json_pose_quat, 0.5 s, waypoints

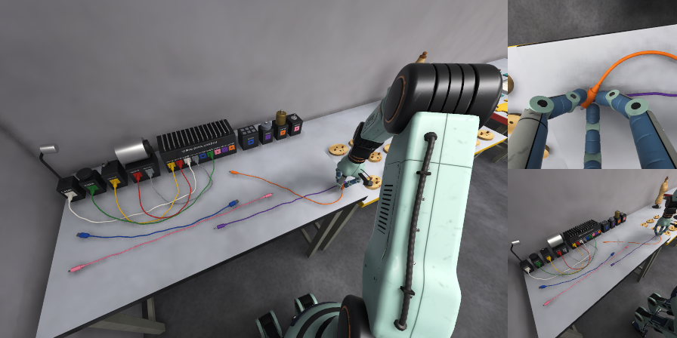R 375 -335 36, 0 0 -100, 57 82 0, 11, tips 0 -16 147, 10 7 147, -10 7 147. Base. Camera 47 181 681, 62 -24 -75, -37 -93 0
{"arm": {"position": [0.375, -0.335, 0.036], "rotation": [0.002, 0.297, 0.955, 0.001], "gripper": 0.011, "thumb": [0.000, -0.016, 0.147], "index": [0.010, 0.007, 0.147], "middle": [-0.010, 0.007, 0.147]}, "base": [0.000, 0.000, 0.000]}

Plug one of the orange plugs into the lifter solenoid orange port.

{"arm": {"position": [0.390, -0.309, 0.033], "rotation": [0.001, 0.163, 0.987, 0.000], "gripper": 0.000, "thumb": [0.000, -0.011, 0.145], "index": [0.010, 0.004, 0.147], "middle": [-0.009, 0.004, 0.146]}}
